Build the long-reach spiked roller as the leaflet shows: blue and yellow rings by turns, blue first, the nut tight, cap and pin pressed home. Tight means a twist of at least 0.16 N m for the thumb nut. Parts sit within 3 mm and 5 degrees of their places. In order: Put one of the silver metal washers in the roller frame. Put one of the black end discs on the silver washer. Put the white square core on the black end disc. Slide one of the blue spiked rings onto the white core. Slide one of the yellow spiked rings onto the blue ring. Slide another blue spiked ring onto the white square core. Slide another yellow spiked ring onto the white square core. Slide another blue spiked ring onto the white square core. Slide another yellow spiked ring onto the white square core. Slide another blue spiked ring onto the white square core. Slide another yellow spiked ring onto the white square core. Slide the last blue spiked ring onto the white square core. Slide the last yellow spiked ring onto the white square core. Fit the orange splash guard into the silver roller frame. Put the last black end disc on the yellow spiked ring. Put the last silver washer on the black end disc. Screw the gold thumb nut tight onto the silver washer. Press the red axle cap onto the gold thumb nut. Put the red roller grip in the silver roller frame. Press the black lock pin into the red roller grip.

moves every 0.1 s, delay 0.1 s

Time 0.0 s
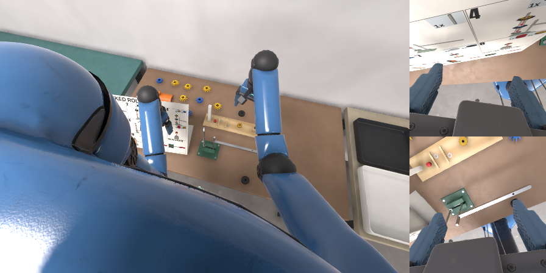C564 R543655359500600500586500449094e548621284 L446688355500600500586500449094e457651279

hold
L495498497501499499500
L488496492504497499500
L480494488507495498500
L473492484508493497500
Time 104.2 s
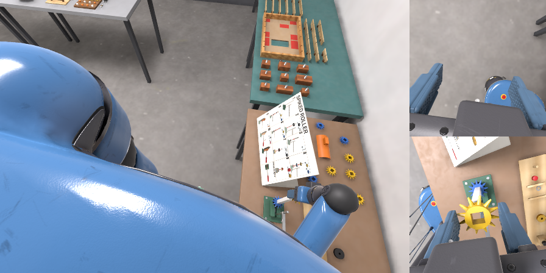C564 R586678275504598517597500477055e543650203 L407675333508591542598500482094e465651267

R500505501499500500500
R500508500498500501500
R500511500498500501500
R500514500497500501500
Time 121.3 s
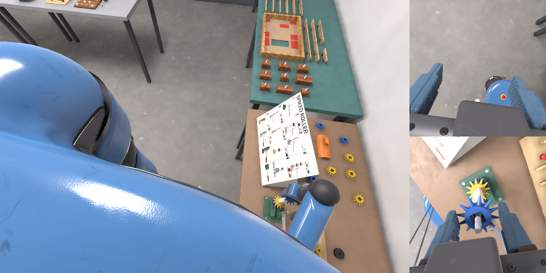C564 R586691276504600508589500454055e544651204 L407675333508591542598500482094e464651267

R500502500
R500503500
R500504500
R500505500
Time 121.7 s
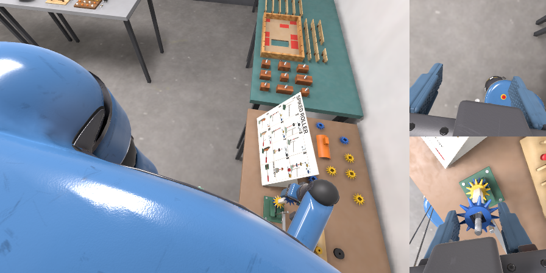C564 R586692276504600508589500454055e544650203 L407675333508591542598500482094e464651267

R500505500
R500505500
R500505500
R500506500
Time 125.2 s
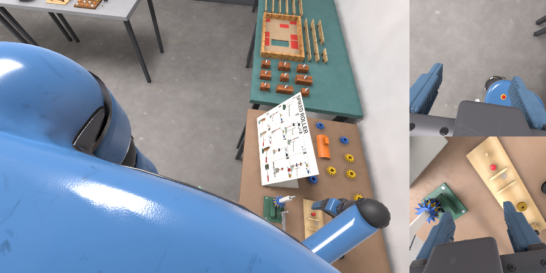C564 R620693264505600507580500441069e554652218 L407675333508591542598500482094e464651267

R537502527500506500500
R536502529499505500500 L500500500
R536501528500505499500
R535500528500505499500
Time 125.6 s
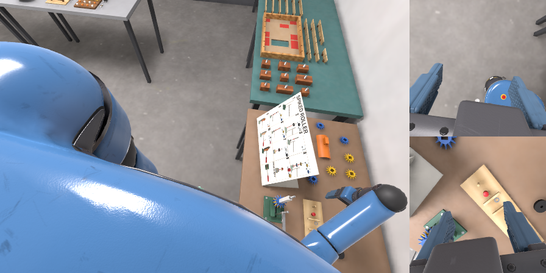C564 R637694275505600506575500434069e570649229 L407675333508591542598500482094e464651267

R534500528500505500500
R533499529501505500500
R531498531501504499500
R527495534500503499500
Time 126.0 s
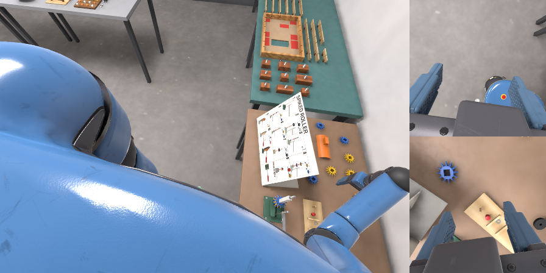C564 R652694288506600506570500428069e585641240 L407675333508591542598500482094e464651267

R524493536500502500500
R524493537500502500500
R524493537500502499500
R522493534501502499500
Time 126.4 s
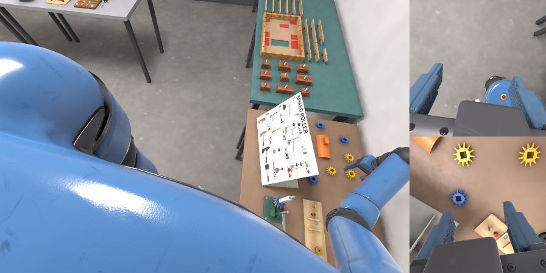C564 R663691304506600505567500426069e599629254 L407675333508591542598500482094e464651267

R519494530
R514495523
R509496517500501500500
R505498508
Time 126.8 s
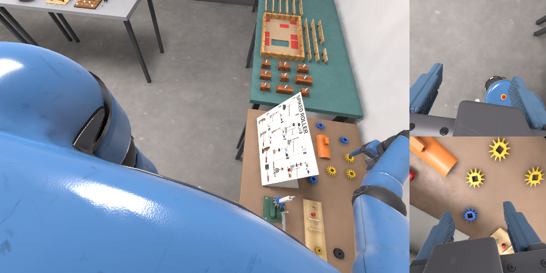C564 R671689316506600505566500425069e608614264 L407675333508591542598500482094e464651267

hold
hold
hold
R500500500
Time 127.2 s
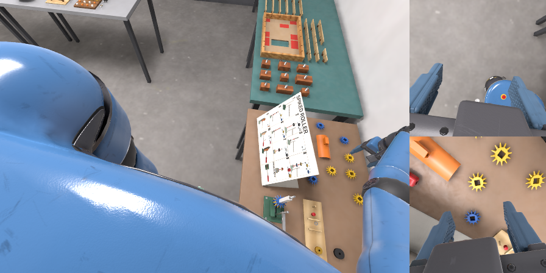C564 R672689318506600505565500424069e608612264 L407675333508591542598500482094e464651267

R500503500 L500502500
R500507500e499509499 L500507500e500507500
R500512500e498517499 L500513500e500514500
R499518500e499521499 L500517500e500519500
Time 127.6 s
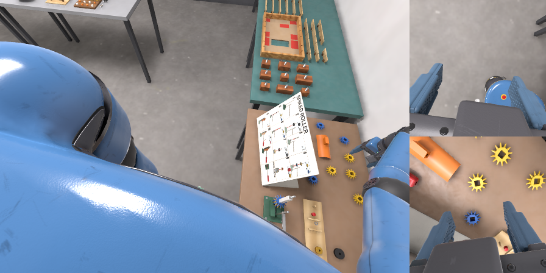C564 R671689318506600505565500424069e608614264 L407676333508591542598500482094e465652267

R500521501e500520500 L500521500e500520500
R500525500e501519501 L500526500e501521499
R501525500e501518501 L500526500e502520499
R500523500e500520500 L500522500e501520499
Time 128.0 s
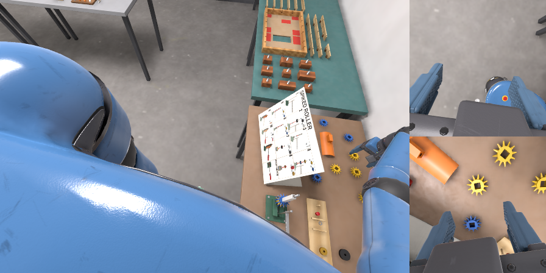C564 R671691318506600505565500424069e609613265 L407677333508591542598500482094e465652267

R500520500e499521500 L500520500e500520500
R500520500e499522499 L500520500e500520500
R500520500e500522499 L500520500e500521500
R500521500e499522499 L500521500e500521500
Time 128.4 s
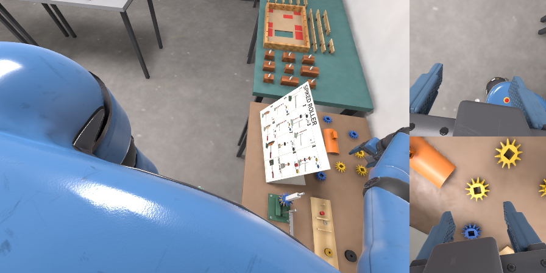C564 R672691318507600505565500424069e609613265 L407677333508591542598500482094e465653267

R500521500e499522499 L500521500e500521500
R500521500e499522499 L500521499e500521500
R500522500e500521500 L500522499e500521500
R500521500e500522500 L500521500e500521500
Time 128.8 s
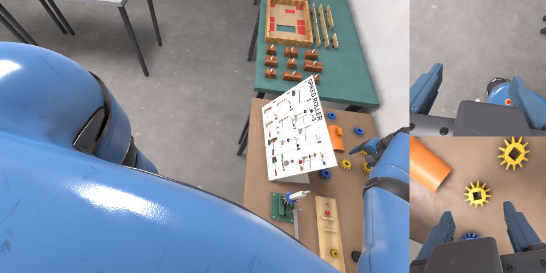C564 R671691318506600505565500424069e609613265 L407677333508591542598500482094e465653267

R500521500e499522499 L500521500e500521500
R500521500e499522499 L500521500e500521500
R500521500e500522500 L500521500e500521500
R500520500e499522499 L500520500e500521500
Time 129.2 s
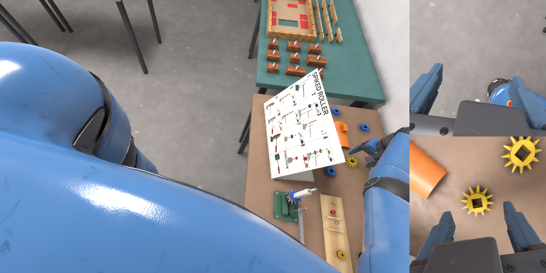C564 R671691318506600505565500424069e609613265 L407677333508591542598500482094e465653267

R500520500e499522499 L500520500e500521500
R500518500e499523499 L500518500e499521501
R500514500e498524498 L500514500e498520501
R500508500 L499508500
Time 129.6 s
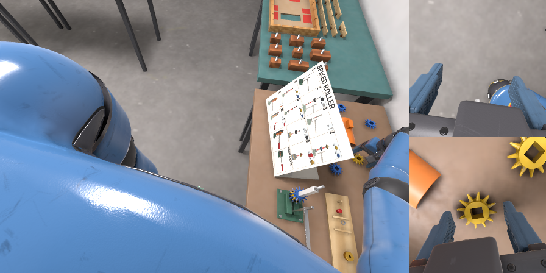C564 R671690318506600505565500424069e608614264 L407676333508591542598500482094e465652267

R500503500 L499503500
hold
hold
hold
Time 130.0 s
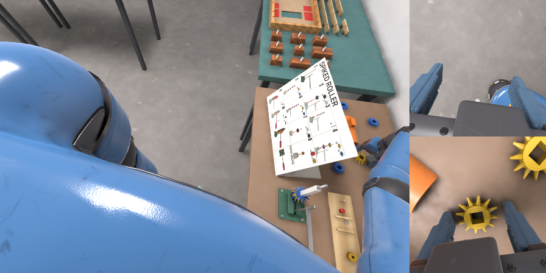C564 R672689318506600505565500424069e609612265 L407676333508591542598500482094e465651267

R500500500500500500494
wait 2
R500500499
R500500499500500500504
R500500500500500500504
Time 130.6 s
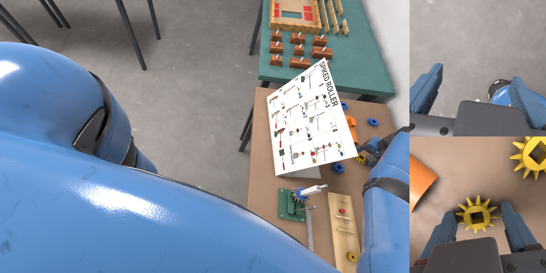C564 R672690318506600505565500424063e608612265 L407676333508591542598500482094e465651267

R500500500500500500504
R500500500500500500504
R500500500500500500504
hold
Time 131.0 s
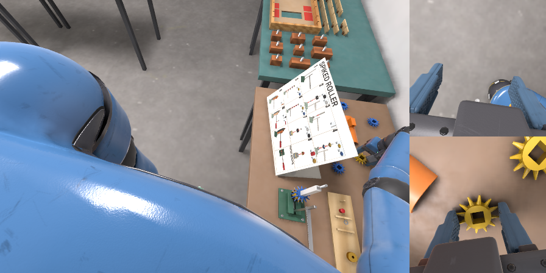C564 R672690318506600505565500424056e609612265 L407676333508591542598500482094e465651267

R500500500500500500504
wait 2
R499499500 L500499500
R499495500e498501498 L500495500
R500490500e499494499 L500489500e500491500
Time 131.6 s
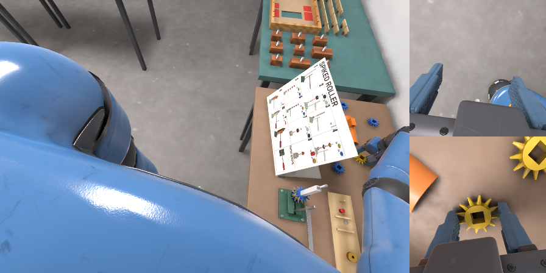C564 R671689318506600505565500424055e608613264 L407675333508591542598500482094e464651267

R501484500e500485499 L500484499e500484500
R500480499e499483499 L500481499e500481500
R500476499e498484498 L500477500e499480501
R500477500e499483499 L500477500e498481501
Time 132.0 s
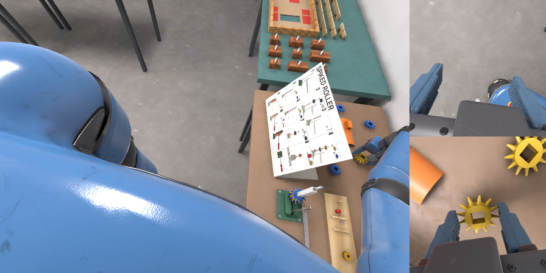C564 R672688318507600505565500424055e608613264 L407674333508591542598500482094e464651267

R500481500500500500500e500482500 L500481500e500481500
R499482500e499481500 L499482500e500481500
R499481500e500481500 L500481500e500480500
R500480500e500481500 L500480500e500480500
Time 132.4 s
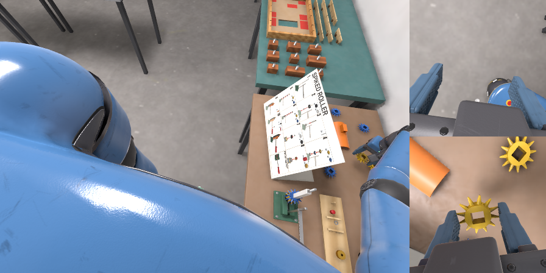C564 R671687318507600505565500424055e608614264 L407674333508591542598500482094e464651267

R500481499e500481500 L500481500e500480500
R500480499e500481500 L500480500e500480500
R500481500e500480500 L500481500e500480500
R500480500e500480500 L500480500e500480500
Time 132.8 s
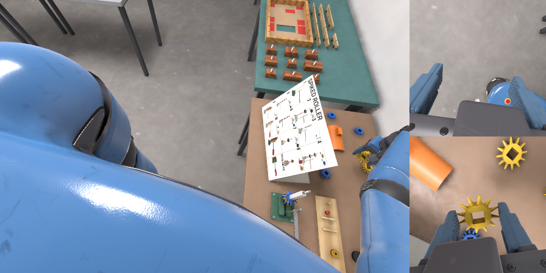C564 R672687318507600505565500424055e608613264 L407674333508591542598500482094e464651267

R500479500e500481500 L500479500e500480500
R500480500e500480500 L499481500e500480500
R500481500e500480500 L499481499e500480500
R500481500e500480500 L500481499e501480500
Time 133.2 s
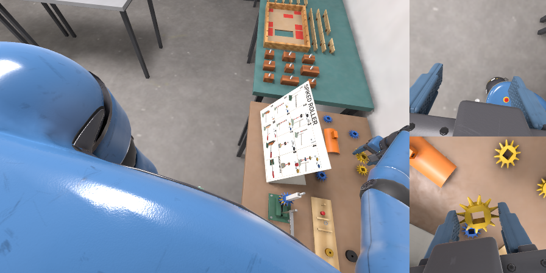C564 R672687318507600505565500424055e608613264 L407674333508591542598500482094e464651267

R500480500e500481500 L500480500e500480500
R500481500e500481500 L500481500e500480500
R499481500e500481500 L500481500e500480500
R499480500e500481500 L500481500e500480500
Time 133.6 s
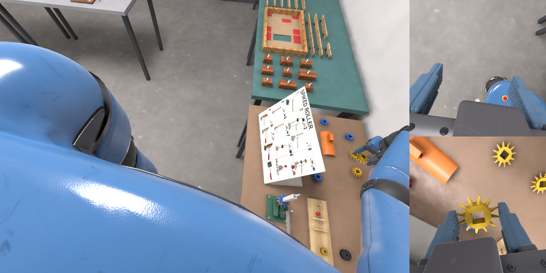C564 R671688318507600505565500424055e608613264 L407674333508591542598500482094e464651267

R500481500e500480500 L500481500e501480500
R500484499e501479500 L500484500e502480499
R500489499e501481501 L500490500e502483499
R500495500 L500495500
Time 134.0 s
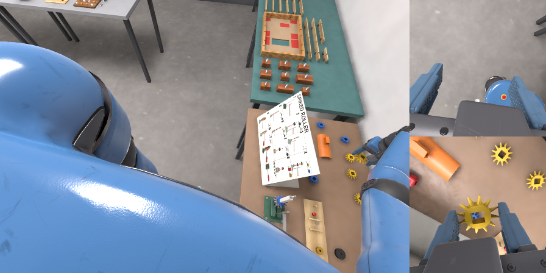C564 R671689318507600505565500424055e608613264 L407676333508591542598500482094e464651267

hold
hold
hold
hold
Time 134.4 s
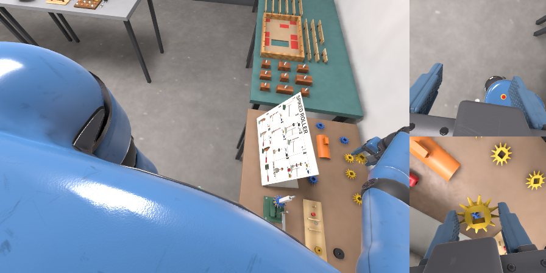C564 R671689318507600505565500424055e608613264 L407675333508591542598500482094e464651267

R494497491500498500500
R488496481500497500500
R481496472501496500500
R477495468501495500500
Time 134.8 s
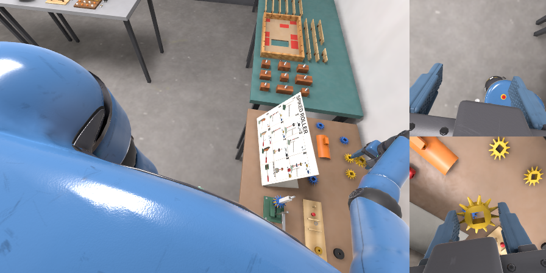C564 R667688311507600506568500427055e601625256 L407675333508591542598500482094e464651267

R475496465500494500500
R476496465500494500500
R476496465500495500500
R475496466500495500500
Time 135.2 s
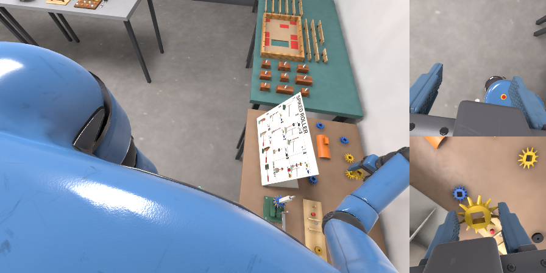C564 R656686296507599508574500433055e589639244 L407675333508591542598500482094e464651267

R474495468500493500500
R471495470500491500500
R468495473501488499500
R466496476501486499500
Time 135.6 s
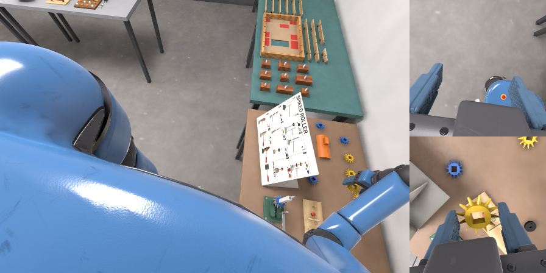C564 R644684283507599510583500444055e576647233 L407675333508591542598500482094e464651267

R465496478501486500500
R465496479501486500500
R465496479502486499500
R465496481502486499500
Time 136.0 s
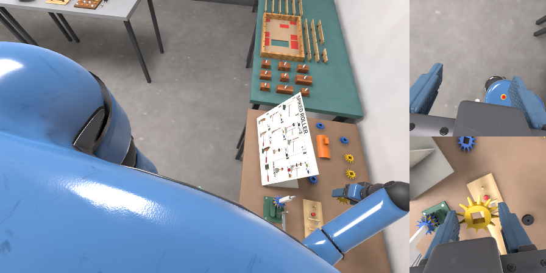C564 R628682273506599514593500463055e562651223 L407675333508591542598500482094e464651267

R463496485501487500500
R462495491501490500500
R462495499500495500500
R461494507 L500500500
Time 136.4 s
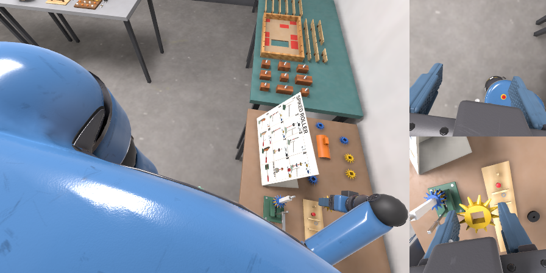C564 R612680269505599516597499477055e550652215 L407675333508591542598500482094e464651267

R461494510
R461495510
R463497509501499501500
R467499508
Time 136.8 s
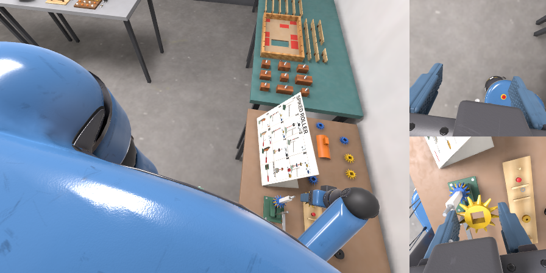C564 R594677273505599516597499478055e544651207 L407675333508591542598500482094e464651267

R474500506
R482501504
R490503503
R497504502
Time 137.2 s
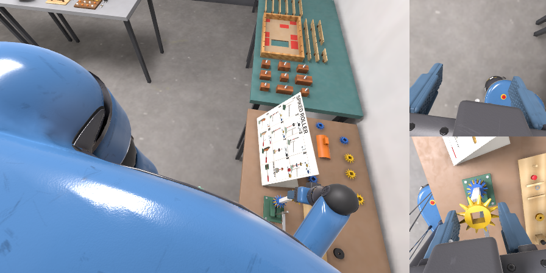C564 R586678275504599516598499478055e543650203 L407675333508591542598500482094e465651267

R500505501499500500500
R500507500
R500511500498500501500
R500514499496501501500
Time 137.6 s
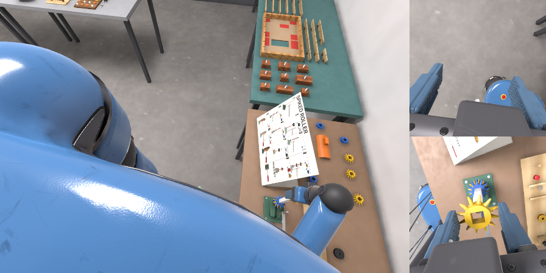C564 R585682275503599514598500478055e543650203 L407675333508591542598500482094e464651267

R501516500496501501500
R501516501497500501500
R500513500497499501500
R500509500
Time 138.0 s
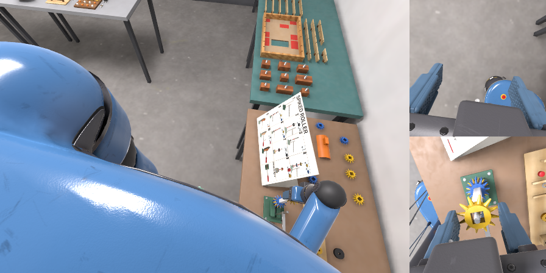C564 R586688275502600509597500478055e544651204 L407675333508591542598500482094e464651267

R500506500499500500500
hold
R499501500
hold
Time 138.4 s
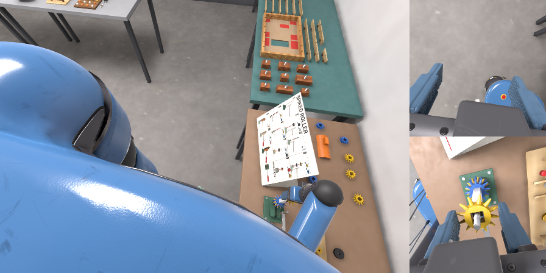C564 R586690275502600508597500478055e544651204 L407675333508591542598500482094e464651267

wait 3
R500500500
R500501500
hold
R500501500
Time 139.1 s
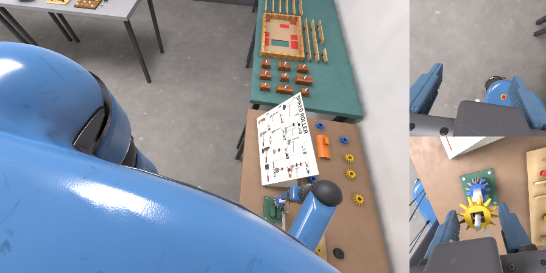C564 R586691275502600508597500478055e544651204 L407675333508591542598500482094e464651267

R500502500
R500502500
R500502500
R500502500
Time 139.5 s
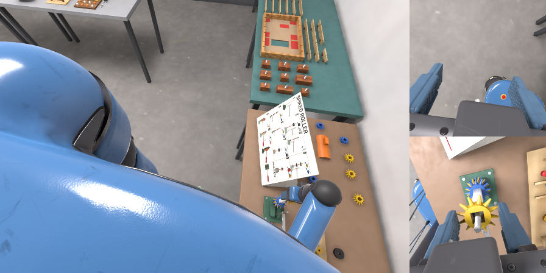C564 R586691275502600508597500478055e544651204 L407675333508591542598500482094e464651267

R500503500
R500504500
R500505500
R500505499
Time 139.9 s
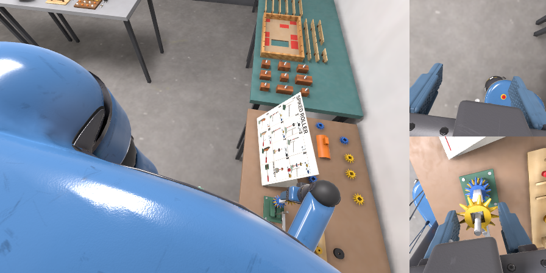C564 R586693275502600508597500478055e544651204 L407675333508591542598500482094e464651267

R500505499
R500505500
R500505500
R500506500
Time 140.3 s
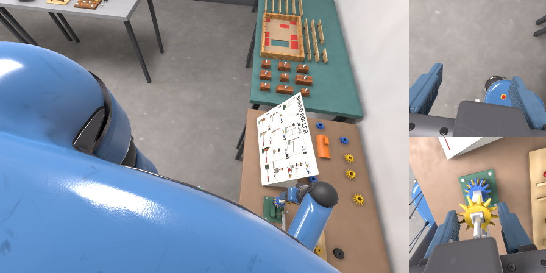C564 R586696275502600508597500478055e544650203 L407675333508591542598500482094e464651267

R500506500
R500505500
R500505500
R500505500
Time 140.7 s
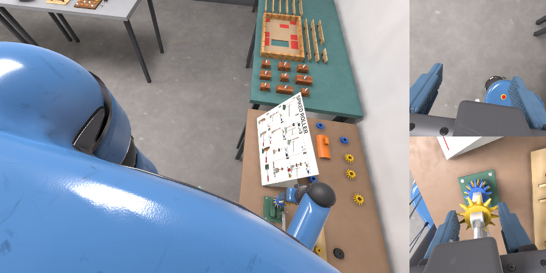C564 R586698275502600508597500478055e543650203 L407675333508591542598500482094e464651267

R500505500
R500505500
hold
hold
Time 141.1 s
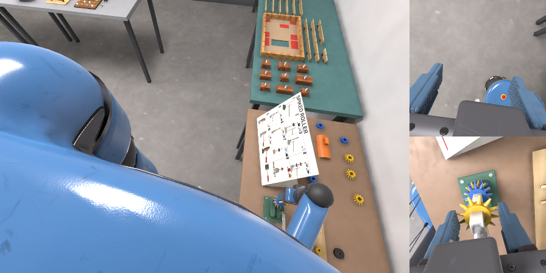C564 R586700275502600508597500478055e543650203 L407675333508591542598500482094e464651267

hold
R500500500500500500514
hold
hold
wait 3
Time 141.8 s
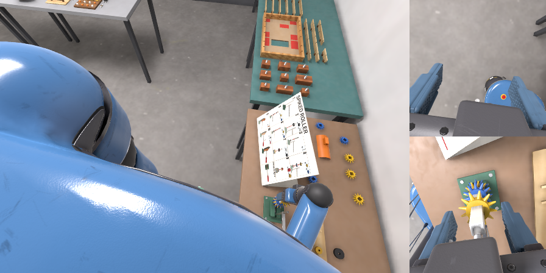C564 R586701275502600508597500478069e543650203 L407675333508591542598500482094e464651267

hold
hold
R498493491
R498485482
R504484478500499500500
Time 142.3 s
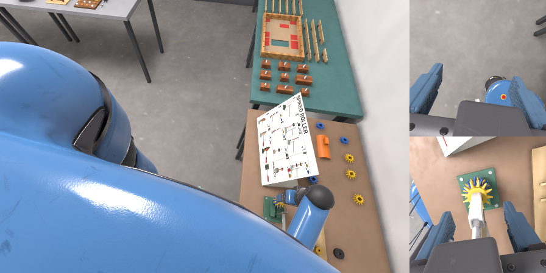C564 R585697271502600508597500478069e541650200 L407675333508591542598500482094e464651267

R513486479500497500500
R526492485501495500500
R537498491501494500500
R543501494500493500500
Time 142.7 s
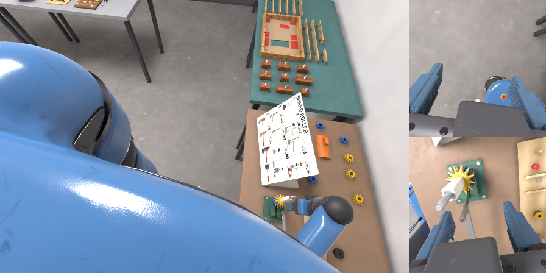C564 R596694265501600510599500484069e540650204 L407675333508591542598500482094e465651267

R544502495500493499500
R543502496500493499500
R542502498500492499500
R539505507500491499500
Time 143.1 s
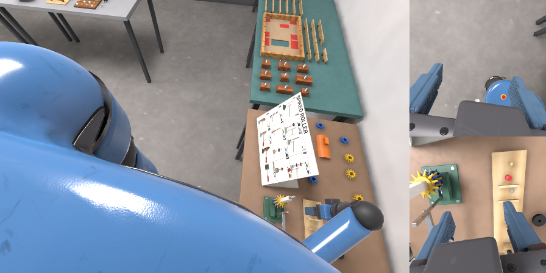C564 R615695263500599510600500496069e549652214 L407675333508591542598500482094e464651267

R535509517501490500500
R532511525501489500500
R530511529500488499500
R529512530500488499500
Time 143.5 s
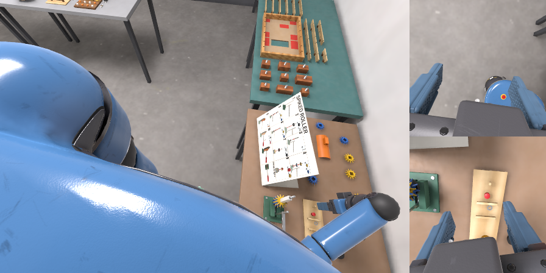C564 R629699273498599511599500513069e563651224 L407675333508591542598500482094e464651267

R528513531501489500500
R524514531501490500500
R519517531501491499500
R513521532501493499500
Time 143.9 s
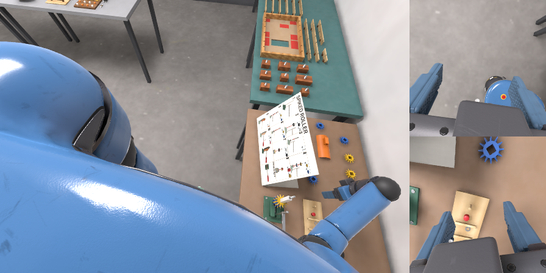C564 R640706287496599511596500529069e577646234 L407675333508591542598500482094e464651267

R507524533500495500500
R504526534500496500500
R503527533501496499500
R502527527501497499500
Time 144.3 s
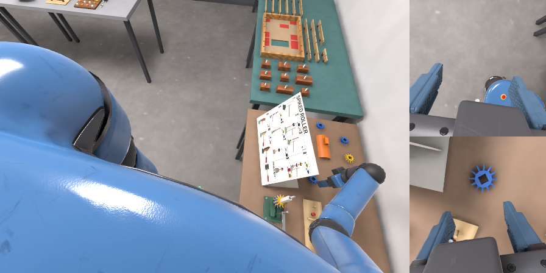C564 R643718302495599511593500536069e586639245 L407675333508591542598500482094e464651267

R501526519
R501523509
R500517502
R500509499
